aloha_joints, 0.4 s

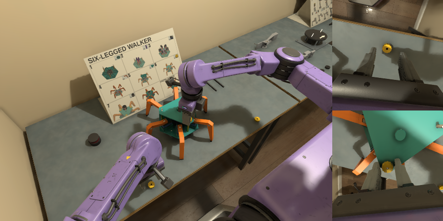R joints 89 13 97 91 -50 -120 -89, 455 37 137, 0 0 -100, 47 -88 0, 32. L joints 131 73 39 135 -64 -89 83, 364 266 56, 0 1 -100, 0 100 1, 50. Torso joints 690. Base. Camera 100 361 745, 54 -34 -77, -55 -83 -2
[2.289, 1.272, 0.677, 2.350, -1.114, -1.548, 1.441, 0.53, 1.556, 0.225, 1.696, 1.594, -0.869, -2.092, -1.554, 0.34, 0.690, 0.000, 0.000, 0.000]

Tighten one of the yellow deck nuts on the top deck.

[2.290, 1.274, 0.676, 2.351, -1.114, -1.549, 1.441, 0.53, 1.568, 0.225, 1.683, 1.595, -0.865, -2.076, -1.502, 0.10, 0.690, 0.000, 0.000, 0.000]
